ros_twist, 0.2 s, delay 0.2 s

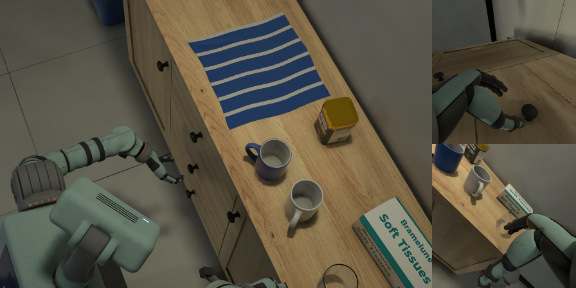R 469 -161 951, 0 0 -100, 100 0 0, 81, tips 13 -10 103, 18 89 104, 3 90 105. L 502 350 472, 77 0 -64, 0 100 0, 52, tips 13 -7 105, 18 -72 106, 4 -72 105. Camera 208 -305 2200, 23 36 -90, 91 -40 8

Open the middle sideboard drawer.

right_twist: {linear: {x: 0.000, y: 0.001, z: -0.001}, angular: {x: 0.00, y: 0.00, z: 0.00}}
right_gripper: {position: 0.081}
right_thumb: {thumb_x: 0.000, thumb_y: 0.000, thumb_z: 0.000}
right_index: {index_x: 0.000, index_y: 0.000, index_z: 0.000}
right_middle: {middle_x: 0.000, middle_y: 0.000, middle_z: 0.000}
left_twist: {linear: {x: 0.082, y: -0.001, z: -0.068}, angular: {x: 0.00, y: 0.00, z: 0.00}}
left_gripper: {position: 0.053}
left_thumb: {thumb_x: 0.000, thumb_y: 0.000, thumb_z: 0.000}
left_index: {index_x: 0.000, index_y: 0.000, index_z: 0.000}
left_middle: {middle_x: 0.000, middle_y: 0.000, middle_z: 0.000}
